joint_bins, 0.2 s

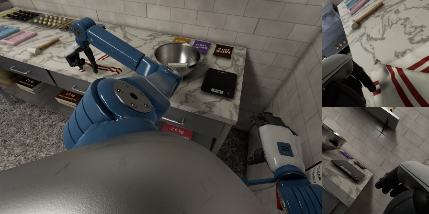R joints 30 14 -62 126 9 -56 26, 525 245 58, 33 46 -82, 47 67 57, 136, tips 21 -15 175, 30 149 177, 6 149 178, -18 150 173, -40 147 146. L joints 48 40 99 96 -59 -78 0, 1 998 34, 4 -5 -100, 68 -73 6, 58, tips 21 -12 177, 21 -120 178, 9 -62 106, -14 -57 93, -30 -56 85. Torso joints 381. Camera 85 78 593, 26 62 -74, 92 -38 0

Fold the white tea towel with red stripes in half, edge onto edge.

128 128 128 128 128 128 128 255 128 128 128 128 128 128 128 128 128 128 128 128 128 128 128 127 126 131 128 129 131 128 108 128 128 128 128 128 128 128 128 128 128 128 128 128 128 128 128
